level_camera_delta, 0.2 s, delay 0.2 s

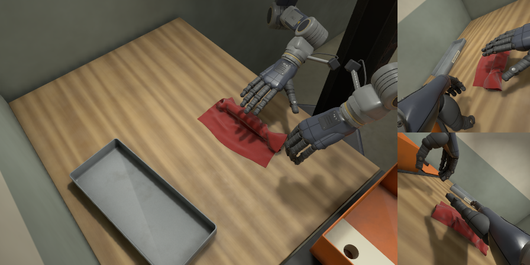R 168 714 593, -27 92 -28, -64 -39 -66, 58, tips 98 75 66, 27 143 97, 4 154 102, -18 145 97, -40 123 85. L 233 652 416, 0 100 1, 99 0 12, 62, tips 15 -9 124, 21 -85 126, 4 -85 125, -13 -86 121, -28 -88 109. Base. Camera 1574, -4 81 58, 100 5 0

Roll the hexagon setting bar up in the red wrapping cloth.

R500500500500500500525t518472488i500500501m500500500r500500500l500499501 L500500500500500500499t500500500r500500500l500500500
